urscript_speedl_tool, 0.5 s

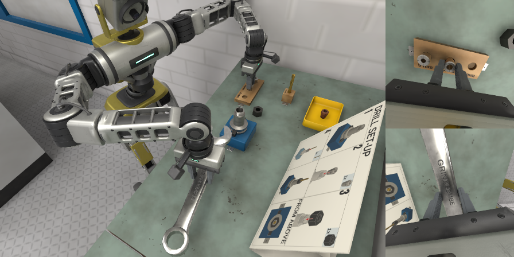R -27 563 338, 0 100 -1, -93 0 37, 37. L 189 669 844, 0 100 0, -52 0 -86, 25. Base. Camera 713, -7 74 67, 100 9 0

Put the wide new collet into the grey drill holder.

speedl(in_tool([0.000, 0.000, 0.000, 0.00, 0.00, 0.00]), a=5) # right
rq_move(191) # right
speedl(in_tool([0.030, 0.118, -0.118, 0.00, 0.00, 0.00]), a=5) # left
rq_move(220) # left
set_base([0.000, 0.000, 0.000])
